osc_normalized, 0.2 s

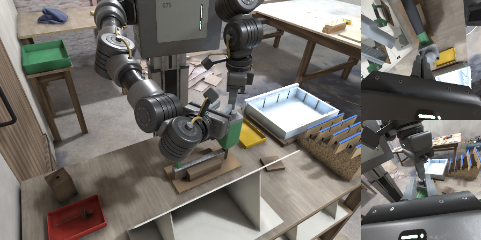R 609 -44 308, -61 78 -17, 79 62 0, 24. L 563 12 274, 0 0 -100, -89 46 0, 3. Base. Camera 1093 -322 687, -75 25 -61, 31 95 1

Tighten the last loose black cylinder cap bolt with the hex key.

[0.000, 0.000, 0.000, 0.000, 0.000, 0.000, 0.56, 0.003, -0.002, -0.001, 0.001, 0.000, 0.705, 1.00, 0.000, 0.000, 0.000]
